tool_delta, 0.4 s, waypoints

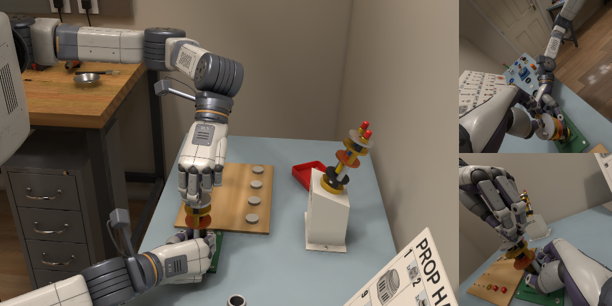R -57 611 744, 15 36 92, 99 -12 -12, 7, tips 22 31 124, 17 63 125, 6 43 72, -10 40 64, -21 39 58. L -59 512 734, -1 100 -2, 25 2 97, 5, tips 15 -36 124, 24 -56 126, 6 -57 125, -10 -42 56, -22 -42 51. Base. Camera 1475, 0 50 87, 100 -1 0

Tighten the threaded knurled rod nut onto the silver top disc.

R488498505501498502501t493499500i498501500m500500500r500500500l500500499 L498500502500502580495t501491497i498508497m500504498r500499500l500500500 B500500500
